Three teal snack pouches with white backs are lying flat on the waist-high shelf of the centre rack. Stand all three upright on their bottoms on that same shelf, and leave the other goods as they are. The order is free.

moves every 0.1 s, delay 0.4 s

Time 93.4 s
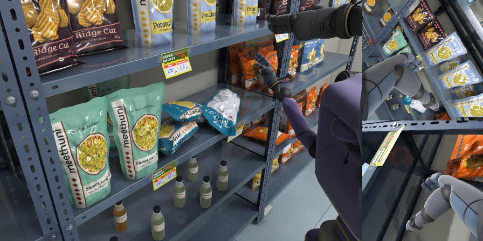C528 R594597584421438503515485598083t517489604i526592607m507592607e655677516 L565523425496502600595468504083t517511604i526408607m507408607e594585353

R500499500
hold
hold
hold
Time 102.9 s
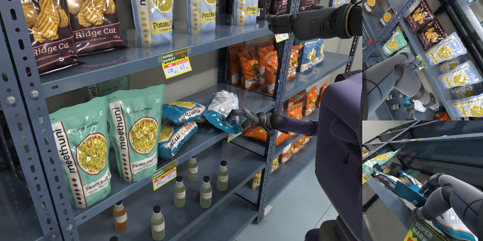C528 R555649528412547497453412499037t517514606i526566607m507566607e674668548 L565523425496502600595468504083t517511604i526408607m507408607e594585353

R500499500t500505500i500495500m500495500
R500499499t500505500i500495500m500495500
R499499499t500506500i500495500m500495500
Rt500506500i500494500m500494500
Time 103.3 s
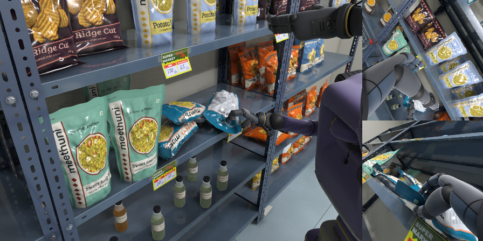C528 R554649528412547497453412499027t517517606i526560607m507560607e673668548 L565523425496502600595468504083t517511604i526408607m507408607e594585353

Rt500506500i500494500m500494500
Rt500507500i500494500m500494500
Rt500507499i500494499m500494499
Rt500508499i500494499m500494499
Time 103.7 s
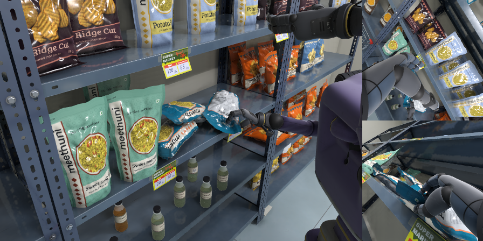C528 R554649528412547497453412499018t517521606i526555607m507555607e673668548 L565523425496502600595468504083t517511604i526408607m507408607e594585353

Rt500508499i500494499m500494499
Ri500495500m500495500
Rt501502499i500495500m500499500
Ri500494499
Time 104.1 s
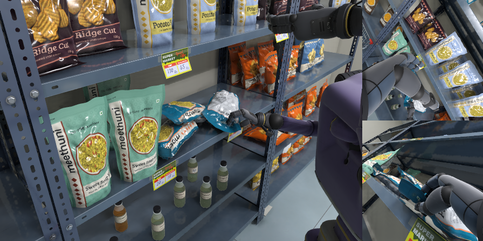C528 R554649528412547497453412499007t516526606i526549607m507549607e672668548 L565523425496502600595468504083t517511604i526408607m507408607e594585353

Rt502514496i500492496m500495498
Rt503525491i500486492m500492495
Rt504532486i500482488m500489494
Ri500482489
Rt505532486i500484490
R501499500m500492496
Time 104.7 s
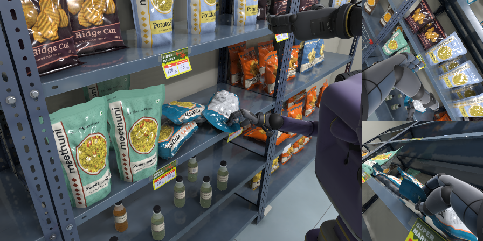C528 R553649528412547497453412499002t516527606i526545607m507545607e672668548 L565523425496502600595468504083t517511604i526408607m507408607e594585353

Ri500485491
R501499500500500500500
hold
hold
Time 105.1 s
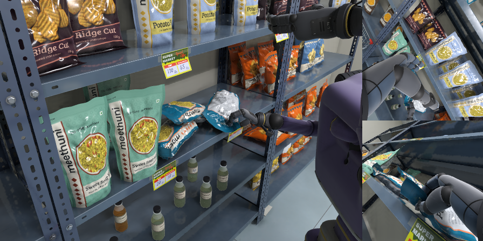C528 R554649528412547498453412499000t516526607i526542605m507542605e672668548 L565523425496502600595468504083t517511604i526408607m507408607e594585353

hold
hold
hold
hold
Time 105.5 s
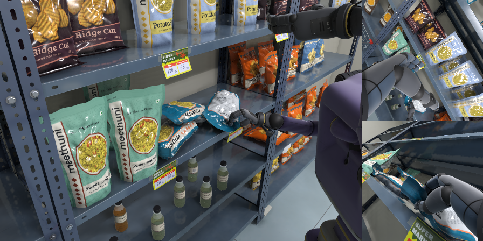C528 R554649528412547498453412499000t517527607i526542605m507542605e673668548 L565523425496502600595468504083t517511604i526408607m507408607e594585353

hold
hold
hold
hold
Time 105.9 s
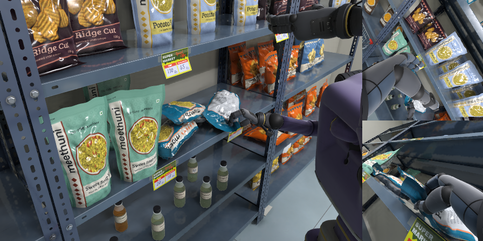C528 R554649528412547498453412499000t518526607i526541604m507541604e673668548 L565523425496502600595468504083t517511604i526408607m507408607e594585353

hold
hold
hold
hold
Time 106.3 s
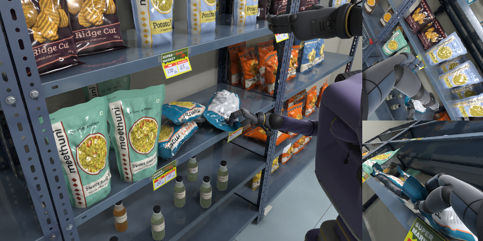C528 R554649528412547498453412499000t518527607i526541604m507541604e673668548 L565523425496502600595468504083t517511604i526408607m507408607e594585353

hold
hold
hold
hold
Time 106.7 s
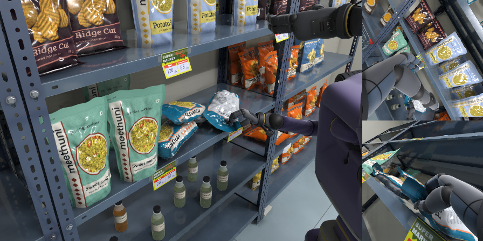C528 R554649528412547498453412499000t519527607i526541604m507541604e673668548 L565523425496502600595468504083t517511604i526408607m507408607e594585353

hold
hold
hold
hold
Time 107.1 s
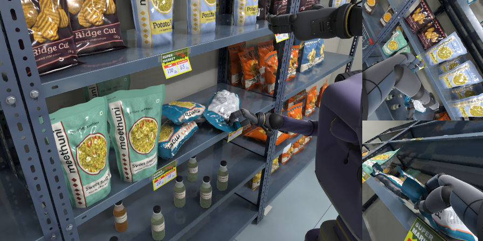C528 R554649528412547498453412499000t518527607i526541604m507541604e673668548 L565523425496502600595468504083t517511604i526408607m507408607e594585353

hold
hold
hold
hold
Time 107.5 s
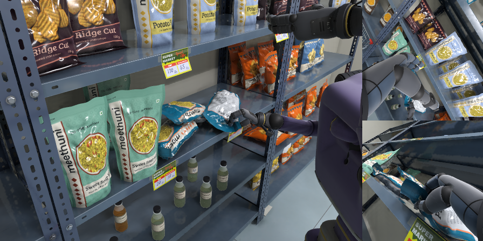C528 R554649528412547498453412499000t519527607i526541604m507541604e673668548 L565523425496502600595468504083t517511604i526408607m507408607e594585353

Rt502533485i500487493
hold
hold
hold
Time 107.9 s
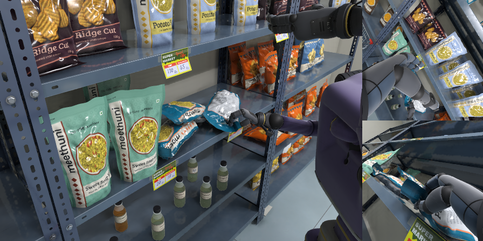C528 R554649528412547498453412499000t518527607i526540604m507540604e673668548 L565523425496502600595468504083t517511604i526408607m507408607e594585353

hold
hold
R501493500497500500500
R501487501495500501500
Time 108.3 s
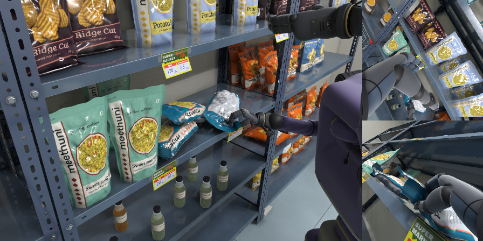C528 R554649528412547498453412499000t518526607i526540603m507540603e673668548 L565523425496502600595468504083t517511604i526408607m507408607e594585353

R501480503492501502500
R501475504490501503500
R500469507487501504500
R500464510485501504500
R501462513484501504500
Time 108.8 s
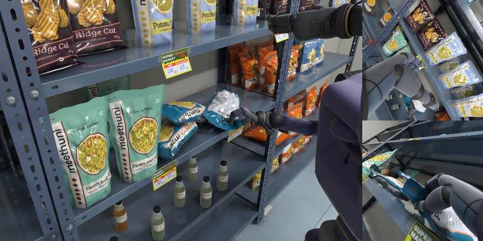C528 R554647528411546496454411502000t518527607i526540604m507540604e672668549 L565523425496502600595468504083t517511604i526408607m507408607e594585353

R502462514484501505500
R501463516483501505500
R501465518483501505500e484499502
R501466520483502505500e484498502
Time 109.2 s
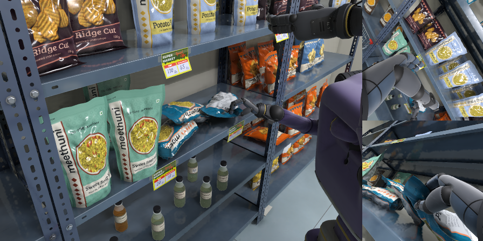C528 R553634531409540490458411520000t518527607i526540604m507540604e669668549 L565523425496502600595468504083t517511604i526408607m507408607e594585353

R501467522483502505500e482498500
R501469523483501505500
R501471525483501505500
R501472527483502505500
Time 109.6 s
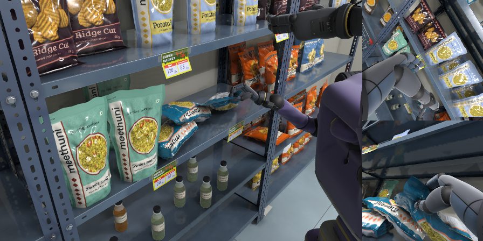C528 R553619538406530482465416542000t518528607i526540604m507540604e663667550 L565523425496502600595468504083t517511604i526408607m507408607e594585353

R501474528483502504500
R501476529483501504500
R501478531483501505500m500495498
R501480532483502505500
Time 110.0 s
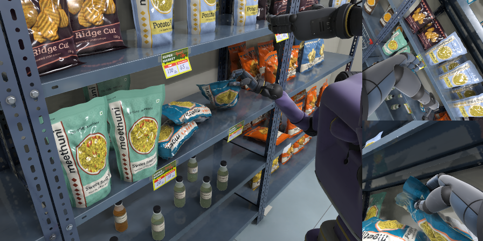C528 R553605549404518478472428563000t518528607i526540604m507540604e656666550 L565523425496502600595468504083t517511604i526408607m507408607e594585353

R501482533484502505500e483494501
R501484535484502505500i500486491e485493504
R501485536483502505500i500485491m500493496e484493503
R501487536483501504500m500492496e483492502
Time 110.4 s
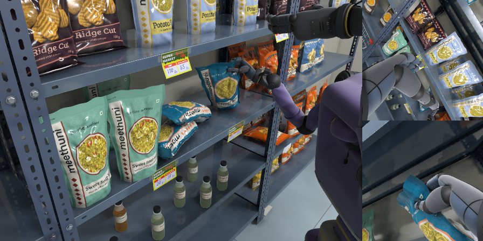C528 R554595562403505477478445581000t517528607i526541604m507541604e648665551 L565523425496502600595468504083t517511604i526408607m507408607e594585353

R501489537484501504500e484492502
R501491537485502504500e485492502
R501493537485502504500
R501494537485502504500
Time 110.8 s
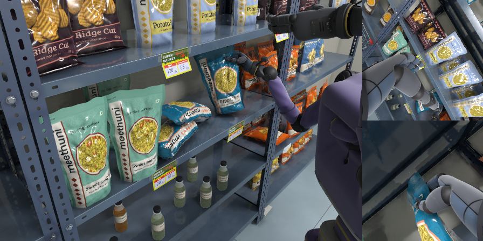C528 R553589577402492479483466592000t518528607i526542605m507542605e642662552 L565523425496502600595468504083t517511604i526408607m507408607e595585353

R501496535487502504500
R501499520492501503500
R501501506
hold
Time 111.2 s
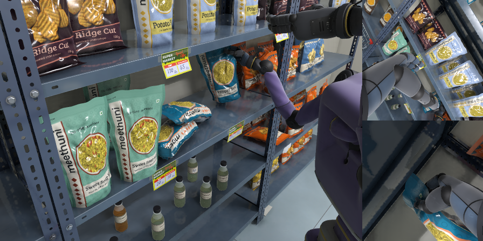C528 R553586594403481484486488598000t521528607i526542606m507542606e636658553 L565523425496502600595468504083t517511604i526408607m507408607e595585353

hold
hold
hold
hold
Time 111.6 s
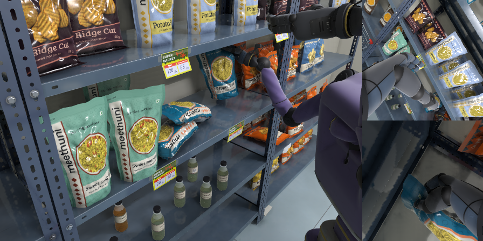C528 R553586604404476488488500599000t521528607i526542606m507542606e633656554 L565523425496502600595468504083t517511604i526408607m507408607e595585353

R502497497
hold
hold
hold
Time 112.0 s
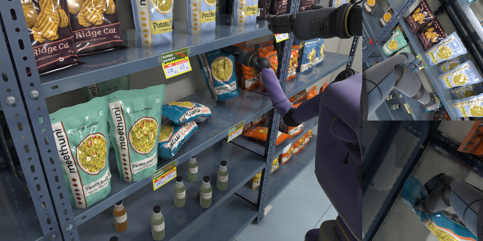C528 R553587604404476488488500599000t521528607i526542606m507542606e633656554 L565523425496502600595468504083t517511604i526408607m507408607e595585353

hold
hold
Ri500481488
Rt502528487
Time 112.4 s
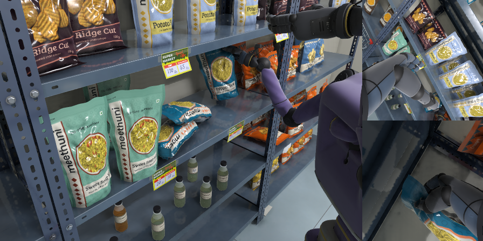C528 R554586603404476488488500599000t519529606i526544607m507544607e633656554 L565523425496502600595468504083t517511604i526408607m507408607e595585353

hold
hold
Rt506530486i500485491
hold
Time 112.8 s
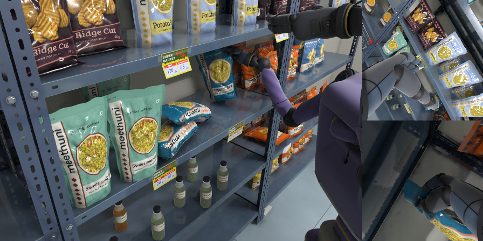C528 R554586603404476488488500599000t517531606i526546608m507546608e633656554 L565523425496502600595468504083t517511604i526408607m507408607e595585353

hold
hold
hold
hold
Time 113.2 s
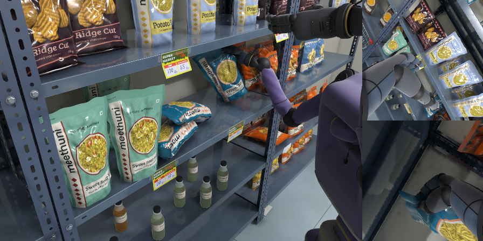C528 R554586603404476488488500599000t514531606i526541605m507541605e633656554 L565523425496502600595468504083t517511604i526408607m507408607e595585353

hold
Rm500491495
hold
hold
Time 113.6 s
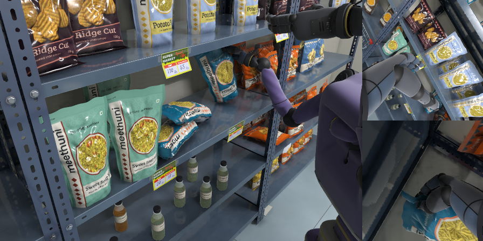C528 R554586603404476488488500599000t515531606i526542606m507542606e633656554 L565523425496502600595468504083t517511604i526408607m507408607e595585353

hold
hold
hold
hold
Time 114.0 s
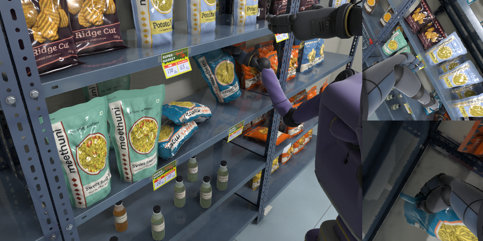C528 R554586603404476488488500599000t514531606i526542606m507542606e633656554 L565523425496502600595468504083t517511604i526408607m507408607e595585353

hold
hold
hold
hold
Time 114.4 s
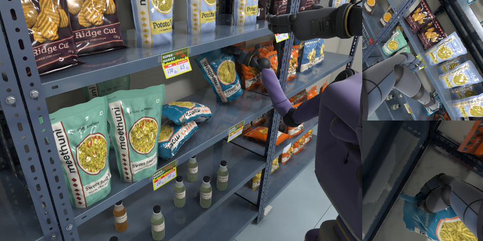C528 R554586603404476488488500599000t515532606i526542606m507542606e633656554 L565523425496502600595468504083t517511604i526408607m507408607e595585353

hold
hold
hold
hold
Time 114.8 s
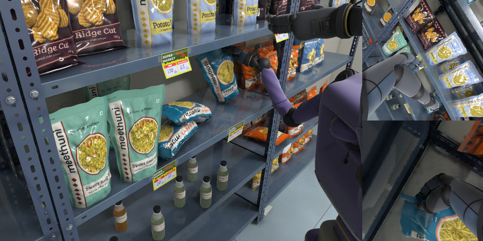C528 R554586603404476488488500599000t515532606i526542606m507542606e633656554 L565523425496502600595468504083t517511604i526408607m507408607e595585353

hold
hold
hold
hold
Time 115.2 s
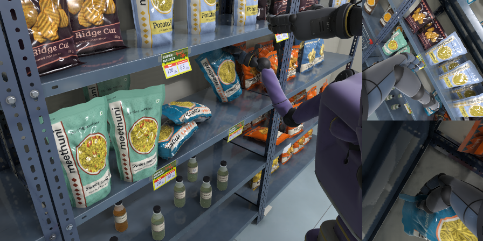C528 R554586603404476488488500599000t516532606i526542606m507542606e633656554 L565523425496502600595468504083t517511604i526408607m507408607e595585353

hold
hold
hold
hold
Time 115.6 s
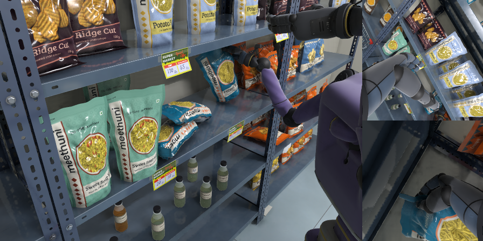C528 R554586603404476488488500599000t516532606i526542606m507542606e633656554 L565523425496502600595468504083t517511604i526408607m507408607e595585353

hold
hold
hold
hold
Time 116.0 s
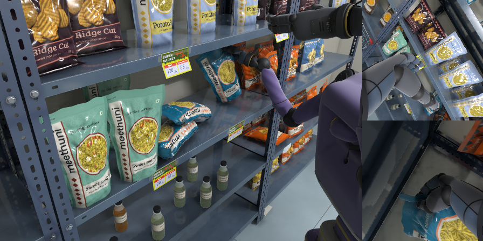C528 R554586603404476488488500599000t516532606i526542606m507542606e633656554 L565523425496502600595468504083t517511604i526408607m507408607e595585353

hold
hold
hold
hold
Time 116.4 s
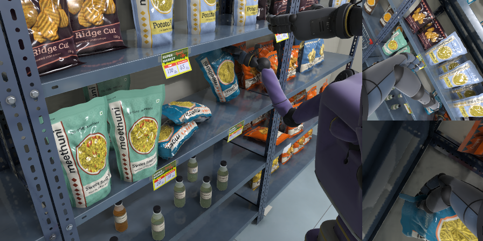C528 R554586603404476488488500599000t516532606i526542606m507542606e633656554 L565523425496502600595468504083t517511604i526408607m507408607e595585353

hold
hold
hold
hold
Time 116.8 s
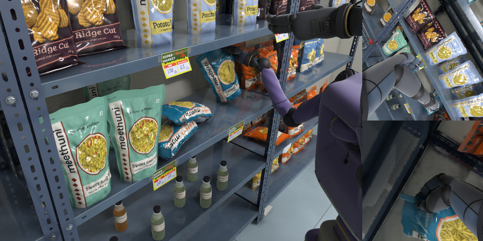C528 R554586603404476488488500599000t516532606i526542606m507542606e633656554 L565523425496502600595468504083t517511604i526408607m507408607e595585353

hold
hold
hold
hold
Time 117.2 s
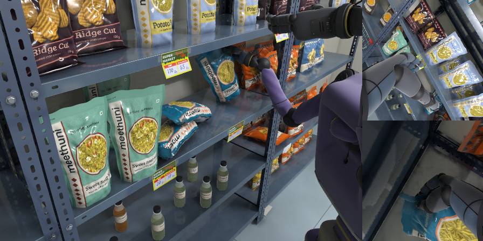C528 R554586603404476488488500599000t515532606i526542606m507542606e633656554 L565523425496502600595468504083t517511604i526408607m507408607e595585353

hold
Ri500483489
hold
Ri500484490
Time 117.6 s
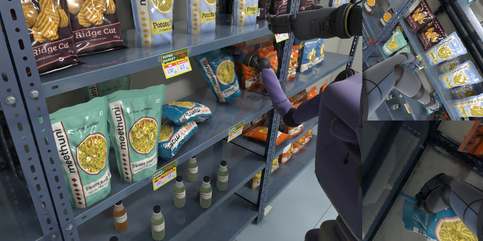C528 R554586603404476488488500599000t515532606i526543606m507543606e633656554 L565523425496502600595468504083t517511604i526408607m507408607e595585353

hold
hold
hold
hold
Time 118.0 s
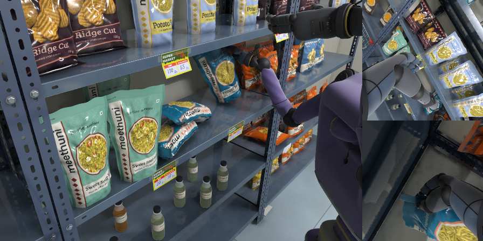C528 R554586603404476488488500599000t515530606i526542605m507542606e633656554 L565523425496502600595468504083t517511604i526408607m507408607e595585353

hold
hold
hold
Rt503532485
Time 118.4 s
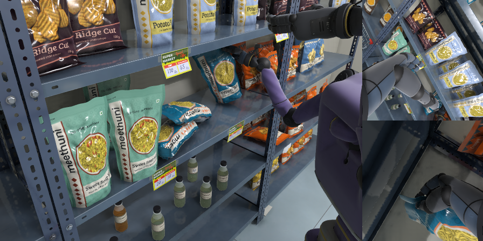C528 R554586603404476488488500599000t516529606i526541605m507541605e633656554 L565523425496502600595468504083t517511604i526408607m507408607e595585353

hold
hold
hold
Rm500493497
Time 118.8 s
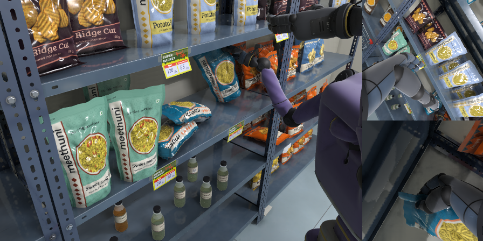C528 R554586603404476488488500599000t517529607i526542605m507542605e633656554 L565523425496502600595468504083t517511604i526408607m507408607e595585353

hold
Ri500486492
hold
hold
